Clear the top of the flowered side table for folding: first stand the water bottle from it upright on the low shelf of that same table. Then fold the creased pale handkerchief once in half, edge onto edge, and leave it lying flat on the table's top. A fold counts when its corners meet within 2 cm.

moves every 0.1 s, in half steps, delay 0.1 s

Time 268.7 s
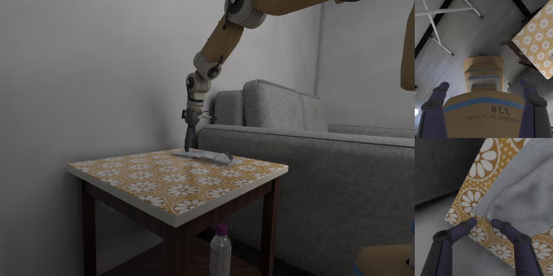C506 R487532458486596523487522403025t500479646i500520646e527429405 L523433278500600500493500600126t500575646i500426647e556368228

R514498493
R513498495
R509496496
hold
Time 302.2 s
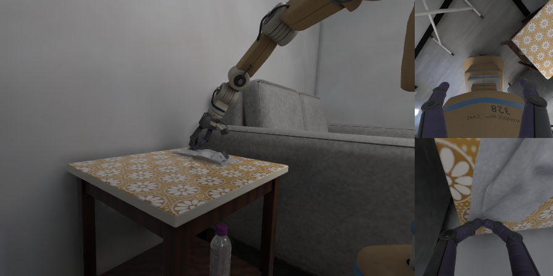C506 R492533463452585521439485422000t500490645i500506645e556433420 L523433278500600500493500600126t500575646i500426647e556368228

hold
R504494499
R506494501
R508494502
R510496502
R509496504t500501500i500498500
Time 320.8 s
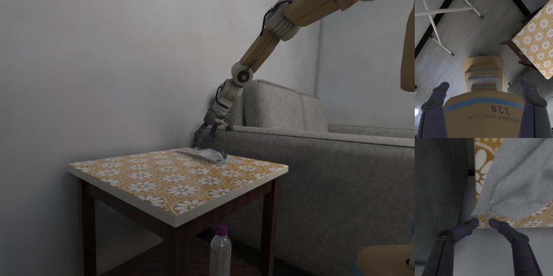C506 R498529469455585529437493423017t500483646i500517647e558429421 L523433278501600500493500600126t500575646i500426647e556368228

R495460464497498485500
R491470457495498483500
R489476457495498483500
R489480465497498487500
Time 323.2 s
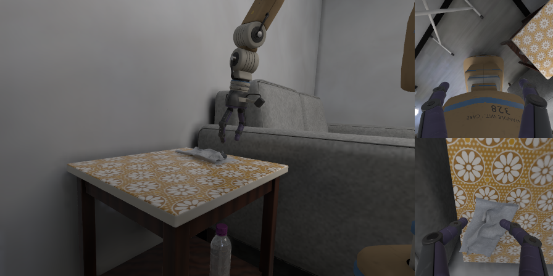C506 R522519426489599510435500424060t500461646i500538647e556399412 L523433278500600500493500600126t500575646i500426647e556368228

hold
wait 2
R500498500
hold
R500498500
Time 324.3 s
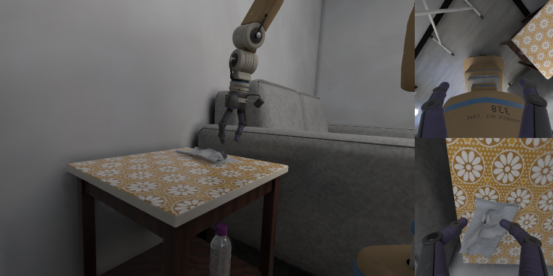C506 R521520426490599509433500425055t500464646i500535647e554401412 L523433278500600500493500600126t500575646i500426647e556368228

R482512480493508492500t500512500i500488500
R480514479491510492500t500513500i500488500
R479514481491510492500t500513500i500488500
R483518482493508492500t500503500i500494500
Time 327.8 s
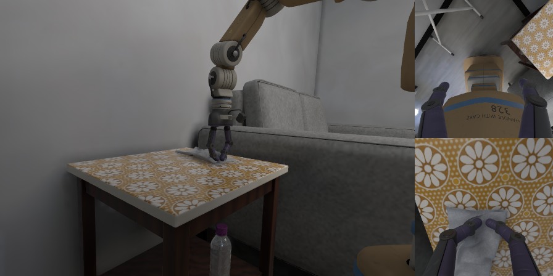C506 R514534418500600500426500432006t500489646i500511646e544415413 L523433278501600500493500600126t500575646i500426647e556368228

R524498483500492500500
R528498481500492500500i500501501
R531498480500490500500
R533498478500490500500
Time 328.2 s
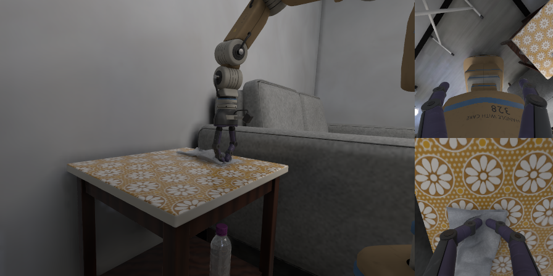C506 R518533415500600500430500428006t500489646i500511647e546414414 L523433278501600500493500600126t500575646i500426647e556368228

R534500476500490500500
R533500478500490500500
R535498479500490498500t500498501
R533498478500490498500i500501500
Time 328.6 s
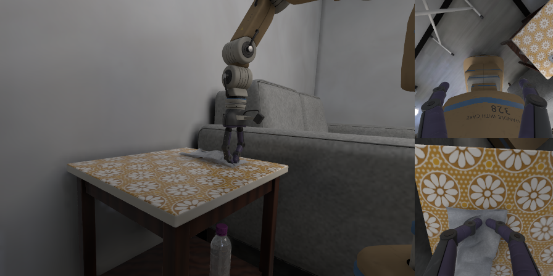C506 R524533411500600500436500423005t500489646i500511647e549412415 L523433278501600500493500600126t500575646i500426647e556368228

R531498480500490500500
R528500481500492500500
R524498483500494500500
R519498486498494500500t500498500
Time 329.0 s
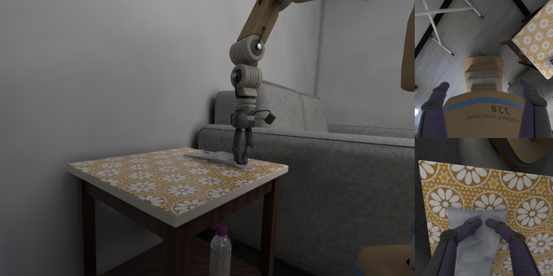C506 R529533407500600500440500420006t500488646i500511647e550411415 L523433278501600500493500600126t500575646i500426647e556368228

R514498491
R509498494500498500500t500499500
hold
hold
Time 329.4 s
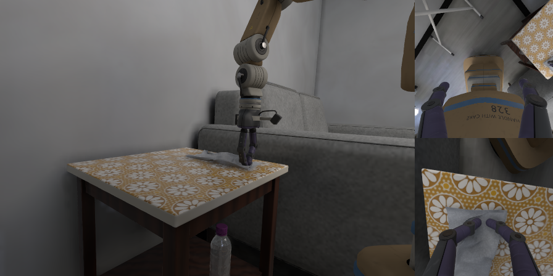C506 R532533405500600500443500418007t500488646i500511647e550411415 L523433278500600500493500600126t500575646i500426647e556368228

R502498500
R502492498t500487500i500512500
R502484498t500479500i500521500
R502474500t500484500i500517500
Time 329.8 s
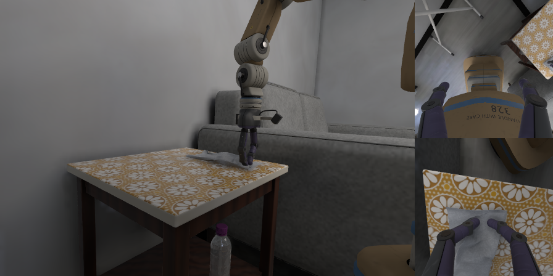C506 R532533405500600500443500418020t500480646i500517647e550410415 L523433278500600500493500600126t500575646i500426647e556368228

R504464503t500495500i500508500
R506460509500502500500i500501500
R512464521500506500500t500502500i500499500
R517470528500510500500
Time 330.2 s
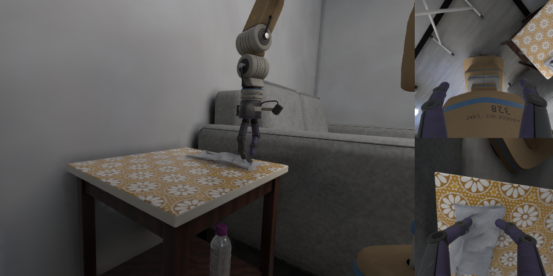C506 R533526407500600500441500419041t500471646i500529647e552402412 L523433278501600500493500600126t500575646i500426647e556368228

R518474532500510500500
R518478530500510498500
R515482526500508500500
R510486519500506500500
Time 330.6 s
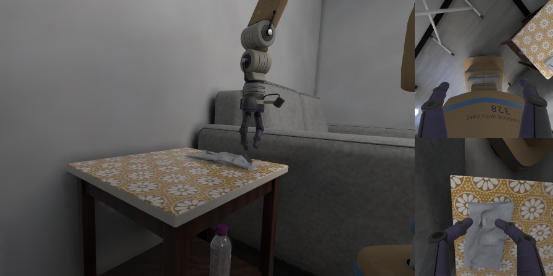C506 R536522413500600500436500423041t500471646i500528647e555398411 L523433278501600500493500600126t500575646i500426647e556368228

R507492508
hold
hold
R500504502t500505500i500495500
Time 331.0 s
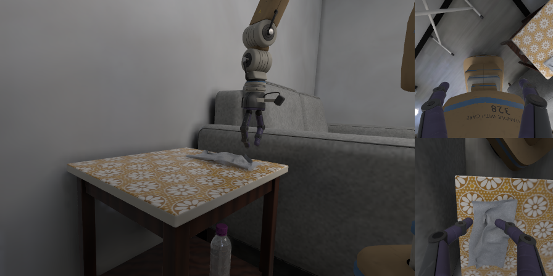C506 R537521415500600500435500424041t500471646i500528647e556397411 L523433278501600500493500600126t500575646i500426647e556368228

R497512504i500497500
R497516504t500508498i500489497
R497516504t500505500i500495500
R499516506t500504500i500496500
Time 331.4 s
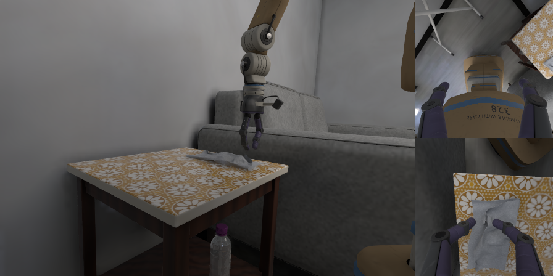C506 R537524416500600500435500424027t500478645i500521645e556400412 L523433278500600500493500600126t500575646i500426647e556368228

R500514508t500503501i500498501
R504514509t500504500i500496500
R506514511t500505498i500493498
R507514508t500514494i500480492
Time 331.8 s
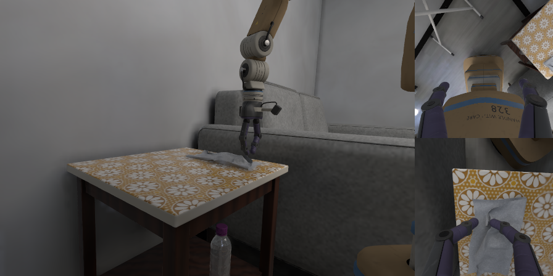C506 R537528418500600500435500424018t500483646i500518646e556404414 L523433278500600500493500600126t500575646i500426647e556368228

R504514503t500503499i500496499
R502514500t500506499i500492498
R502512500t500493504i500510505
hold
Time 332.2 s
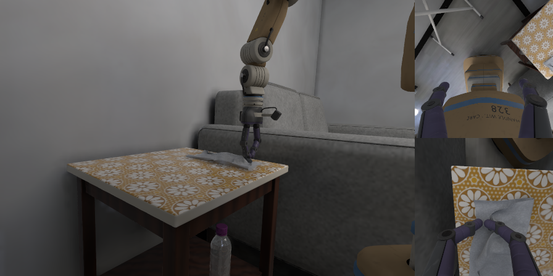C506 R537532419500600500435500424001t500490644i500508644e556408416 L523433278500600500493500600126t500575646i500426647e556368228

Ri500508503
hold
Rt500499500
hold
Rt500495500i500505500
R502488500
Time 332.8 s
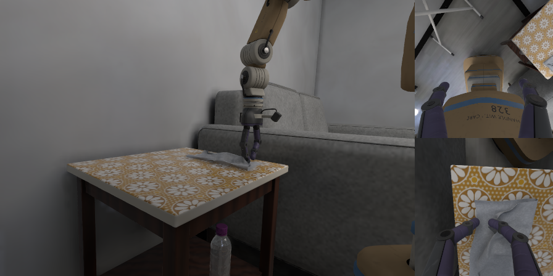C506 R537532419500600500435500424015t500484646i500516647e556408416 L523433278500600500493500600126t500575646i500426647e556368228

R504480501
R506474501e492476488
R504472501502500500500e494476489
R501474494e498482491
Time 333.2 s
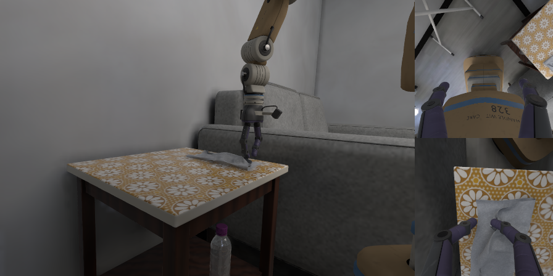C506 R537529419500600500435500424025t500479646i500520647e555405414 L523433278500600500493500600126t500575646i500426647e556368228

R494476489e500484492
R490480488e495488493
R490484488
R495490493
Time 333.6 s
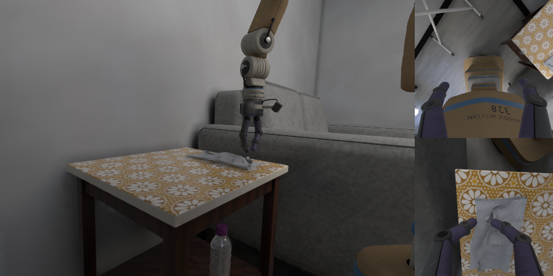C506 R536524418500600501435501424025t500479646i500520647e555401412 L523433278500600500493500600126t500575646i500426647e556368228

hold
hold
R507500504497510504500t500502500i500499500
R513506507494522507500t500505498i500494498
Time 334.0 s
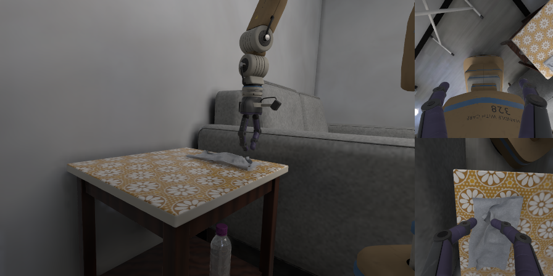C506 R536524417500600500434500425025t500479646i500520647e555401412 L523433278500600500493500600126t500575646i500426647e556368228

R518508510494526509500t500501500i500499500
R518508510494526507500i500499500
R512510509495522505500t500499501i500501501
R509512506495518505500
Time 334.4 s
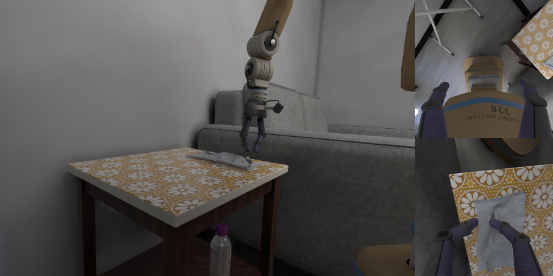C506 R538526419495600497423494436020t500481646i500518646e559402414 L523433278500600500493500600126t500575646i500426647e556368228

R502512500
R495510495
R490508488
R488504487
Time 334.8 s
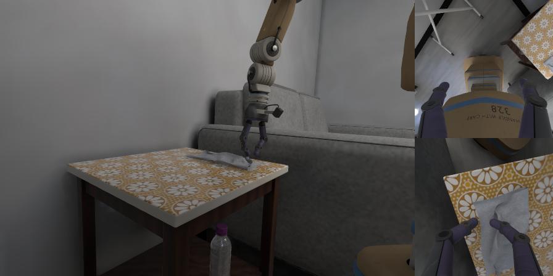C506 R538529419493600495418491443021t500481646i500519647e560406416 L523433278500600500493500600126t500575646i500426647e556368228

R486502487
R490504488
R496508491
R501510496
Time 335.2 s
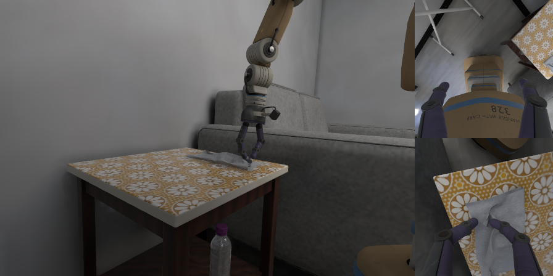C506 R536531417493600495418491443021t500481646i500518647e560408417 L523433278500600500493500600126t500575646i500426647e556368228

R502506500
hold
hold
hold
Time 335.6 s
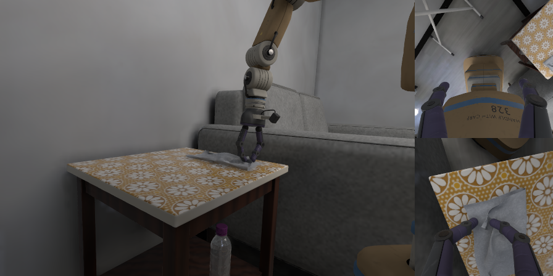C506 R536533417493600495418491443021t500481646i500518647e560409417 L523433278500600500493500600126t500575646i500426647e556368228

R498496500t500506500i500495500
R496496499
R494498499t500506500i500494500
Rt500506500i500494500
R498498498t500506500i500494500
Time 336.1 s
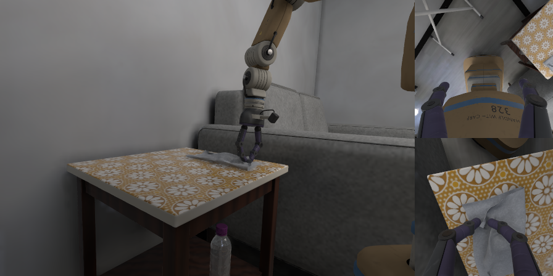C506 R534533417493600495418491443009t500488646i500513647e560410417 L523433278500600500493500600126t500575646i500426647e556368228

R498496498t500506500i500494500
Rt500506500i500494500
Rt500506500i500494500
Rt500506499i500492499
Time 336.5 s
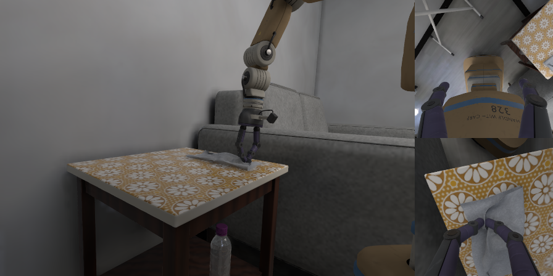C506 R534533417493600495418491443000t500493647i500509648e560410417 L523433278500600500493500600126t500575646i500426647e556368228

Rt500506497i500493497
Rt500511495i500486494
Rt500514493i500481490
Rt500515493i500479490
hold
R502496498500502502500i500480491
R502490498500508502500t500513494i500482492
R506482499497514504500t500512495i500484493
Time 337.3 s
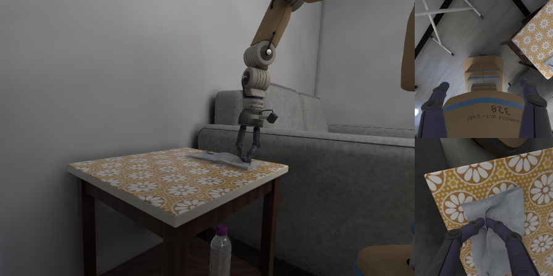C506 R534533417492600495418491443000t500494648i500509648e560410417 L523433278500600500493500600126t500575646i500426647e556368228

R509474498497520505500t500511495i500485493
R511472496496524507500i500485494
R513472497496528509500i500486494
R517476497496530511500t500510496
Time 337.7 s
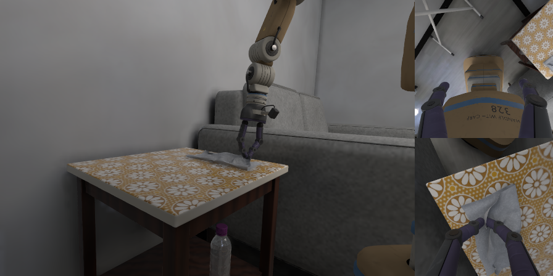C506 R535529416488599494412487455000t500494648i500509649e562405416 L523433278501600500493500600126t500575646i500426647e556368228

R521480498495530513500
R523482499495528513500
R519484498498524512500i500487495
R517486497498520510500
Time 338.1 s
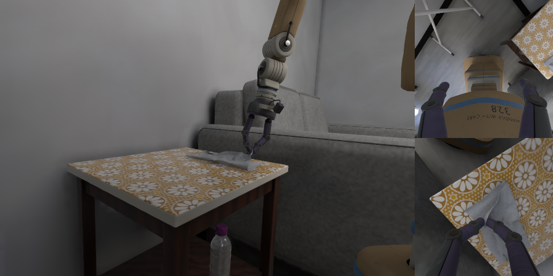C506 R539524416478597495405477477000t500494648i500509649e568400415 L523433278501600500493500600126t500575646i500426647e556368228

R511490498499512506500
hold
hold
hold
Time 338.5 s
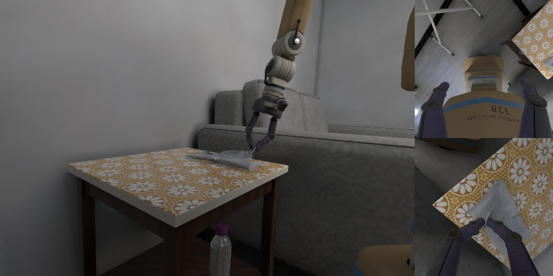C506 R541523416474596496405474484000t500494648i500509649e569400415 L523433278500600500493500600126t500575646i500426647e556368228

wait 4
R509500498499500506500t500509496
R515504497498500510500
R519506498497500514500
R519506498497500516500
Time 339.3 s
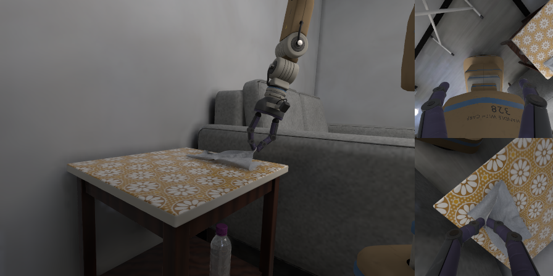C506 R542524416471596495406470485000t500494648i500509649e570401415 L523433278500600500493500600126t500575646i500426647e556368228

R519510498497500516500
R516512499498500518500
R512512501498500518500
R510510500499500516500
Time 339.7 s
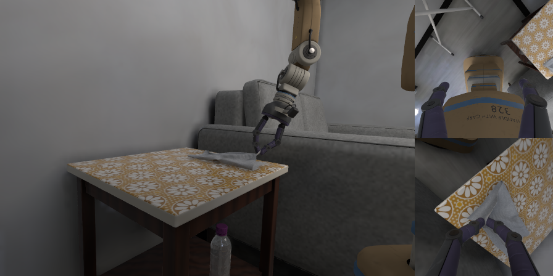C506 R545527416459591493410458485000t500494648i500509649e574408418 L523433278501600500493500600126t500575646i500426647e556368228

hold
hold
R502498498
hold
hold
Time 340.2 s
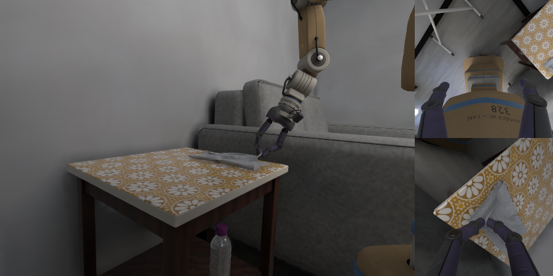C506 R546528416454588492413453486000t500494648i500510649e575410419 L523433278501600500493500600126t500575646i500426647e556368228

R500502500
R500506500
R500510498
R500510498500500502500
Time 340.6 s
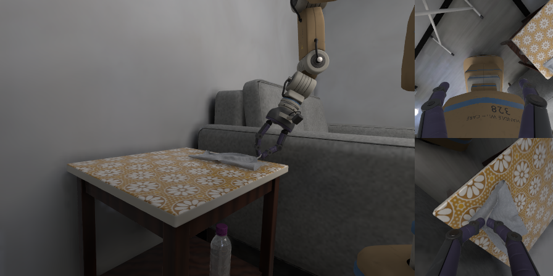C506 R546529416454588492413453486000t500494648i500510649e575411419 L523433278500600500493500600126t500575646i500426647e556368228

R500508500
R500508498
R500504498
hold
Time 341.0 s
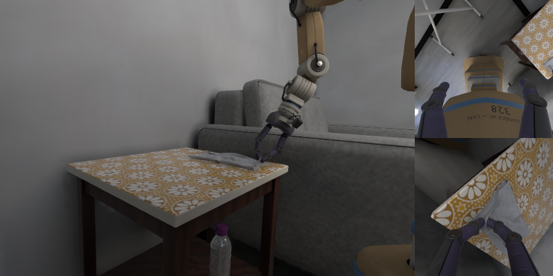C506 R546532416453588492413453486000t500494648i500510649e574415420 L523433278500600500493500600126t500575646i500426647e556368228

hold
R500494498503500486500
R500492498504500472500t500504497i500492496
R502492498506500462500t500494498i500501497
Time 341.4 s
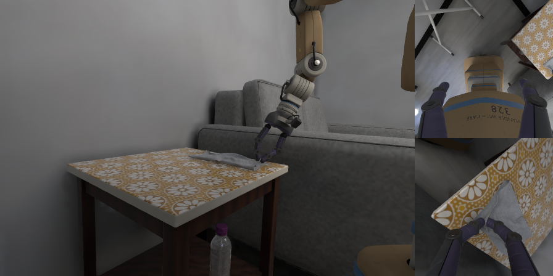C506 R546532416459591493410458485000t500494648i500510649e574413420 L523433278500600500493500600126t500575646i500426647e556368228

R504492499506500462500t500488499i500508498
R508492502508500461500t500488499i500510499
R508494500508500461500t500492500i500508500
R510496500506500462500t500497500
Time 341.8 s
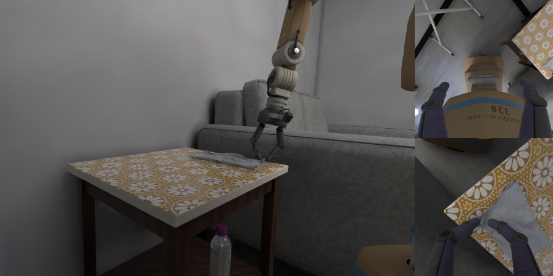C506 R547531416488599498402488484019t500482646i500517647e569406418 L523433278500600500493500600126t500575646i500426647e556368228

R510496500505500464500
R510498502505500466500
R506500499506500473500
R504500499504500482500
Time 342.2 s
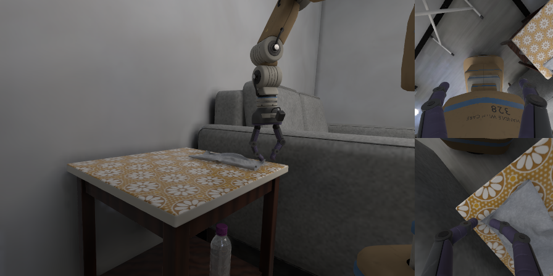C506 R549531416509600501402509484021t500481646i500518646e565409418 L523433278500600500493500600126t500575646i500426647e556368228

hold
R502496498
hold
hold
R502500498
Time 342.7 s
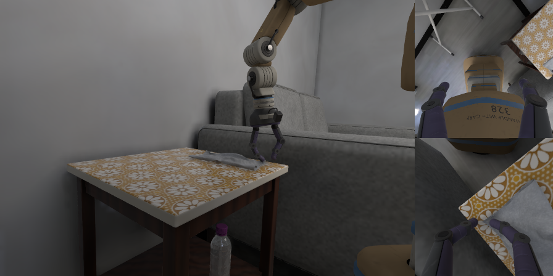C506 R550531416514599502402514484021t500481646i500518646e563411419 L523433278500600500493500600126t500575646i500426647e556368228

R502504498
R502506500
R502504500
R502502498
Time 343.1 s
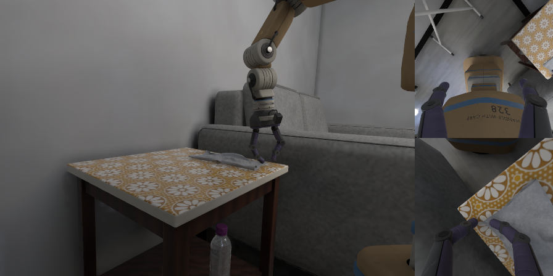C506 R550533416514599502402514484020t500481646i500518646e563413419 L523433278500600500493500600126t500575646i500426647e556368228

R502500498
hold
Ri500501501
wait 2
R502484498t500488500i500516501
R500468500t500476500i500532500
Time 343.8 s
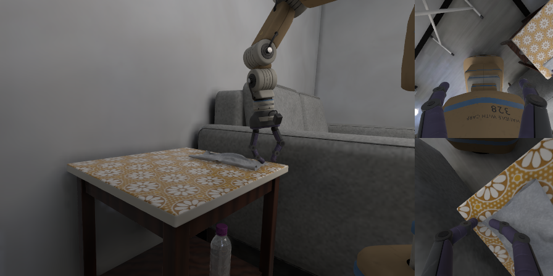C506 R550532416514599502402514484026t500478646i500520647e563412419 L523433278501600500493500600126t500575646i500426647e556368228

R491452504500494502500i500526500
R480444508499488504500i500513499
R462452517497478505500i500502500
R444460523497470505500i500499500
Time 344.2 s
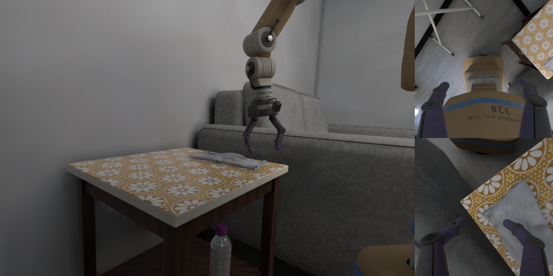C506 R547524418512599503403512478070t500458646i500544646e564405416 L523433278500600500493500600126t500575646i500426647e556368228

R437466528497466505500
R437466528496464507500
R435468529496466507500
R432472533496466507500
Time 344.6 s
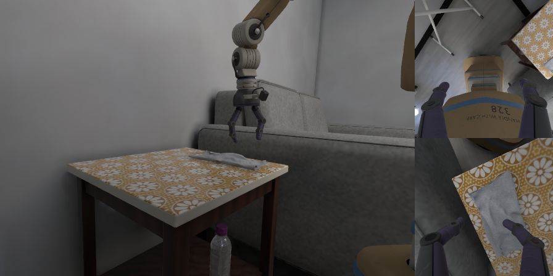C506 R533517424507600502411507454070t500457646i500544647e562402415 L523433278500600500493500600126t500575646i500426647e556368228

R429480536496468507500
R432486541496472507500e460514496
R436490542499476506500e454518494
R440494541499480504500
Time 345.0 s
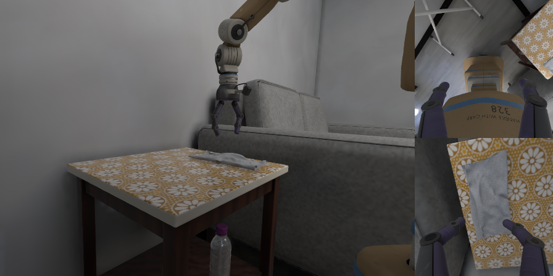C506 R517514433502600500425502434070t500457646i500544647e554405414 L523433278500600500493500600126t500575646i500426647e556368228

R450496532499484504500
R462496525499488504500
R481496512501494504500
R495496505
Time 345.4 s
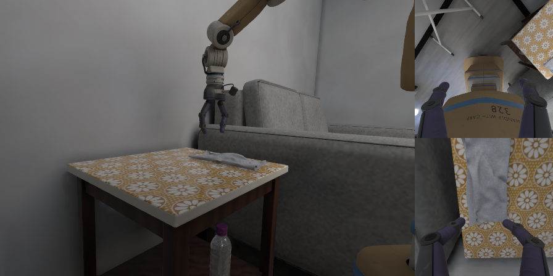C506 R508514438501600499431500428070t500457646i500544647e548408413 L523433278500600500493500600126t500575646i500426647e556368228

hold
R502496498
R500500498t500493500i500505500
R494510501502496500500t500481500i500517500
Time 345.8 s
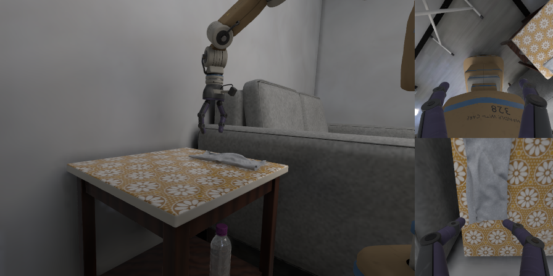C506 R508514439500600500431500428070t500457646i500544647e547408413 L523433278500600500493500600126t500575646i500426647e556368228

R484524501502490502500t500479500i500522500
R475536503504488503500
R473542503503486505500t500492499
R473540503503486505500
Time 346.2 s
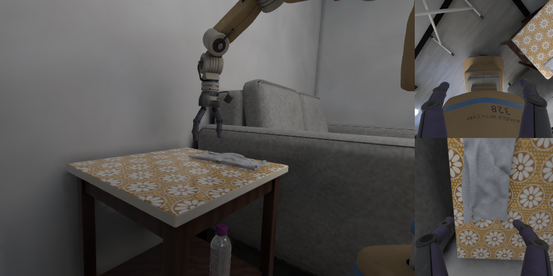C506 R503521439498600501437500422115t500434646i500565647e542414412 L523433278500600500493500600126t500575646i500426647e556368228

R475536503503486505500
R477528501503488505500t500501500
R484522501503492505500t500501500
R492510500502496502500
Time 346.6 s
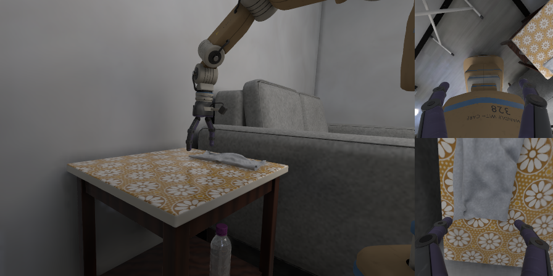C506 R498529440496600503443500418116t500433646i500566647e537420411 L523433278500600500493500600126t500575646i500426647e556368228

hold
hold
R502496498
R502498498
R504510501497500504500
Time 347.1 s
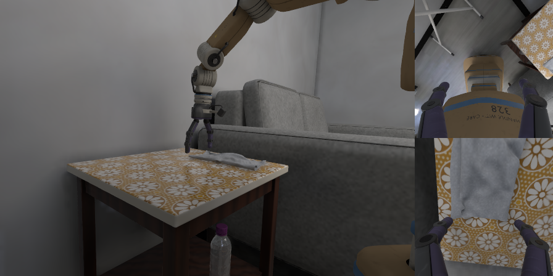C506 R497529440496600503444500417116t500434646i500566647e536421411 L523433278500600500493500600126t500575646i500426647e556368228

R506522501495500505500
R506516501
hold
hold
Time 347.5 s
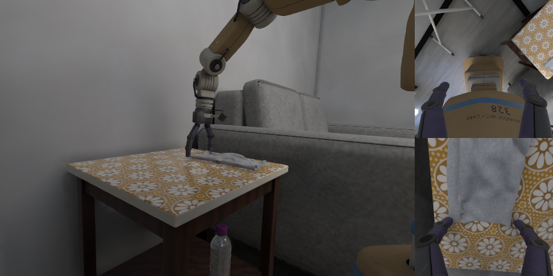C506 R498533441494600500444497417116t500434646i500566647e537424412 L523433278500600500493500600126t500575646i500426647e556368228

hold
R502496498
hold
R502498498
hold
R502498498
